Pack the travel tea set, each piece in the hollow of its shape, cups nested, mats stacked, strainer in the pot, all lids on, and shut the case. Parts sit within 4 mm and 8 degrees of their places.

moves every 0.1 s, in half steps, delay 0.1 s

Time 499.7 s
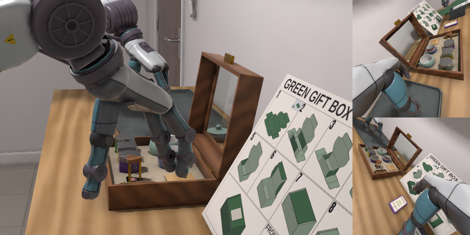C515 R489563416500600500574500567119t521486652i530630654m506630655e368535363 L484577585502600499417502556056t521494653i521390655m508445592e381505679

L497502591e450520533
L494502591
L494500591
L493500590e456518525
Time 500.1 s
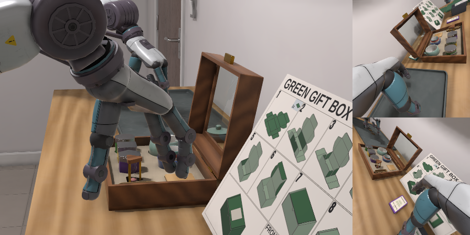C515 R489564416500600500574500567119t521486652i530630654m506630655e369536363 L483578605502600499417502556056t521494653i521390655m508445592e369510687

L493504590
L493500590
L492502591e460518518
L494500591
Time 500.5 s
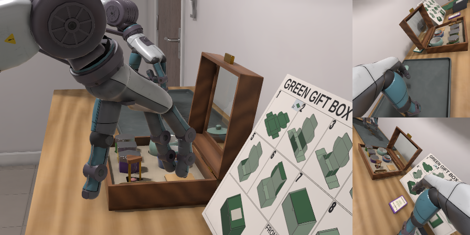C515 R489563416500600500574500567119t521486652i530630654m506630655e368535363 L482578625502600499417502556056t521494653i521390655m508445592e360515693

L496500590
L494502588e471514512
L493502590
L493500590
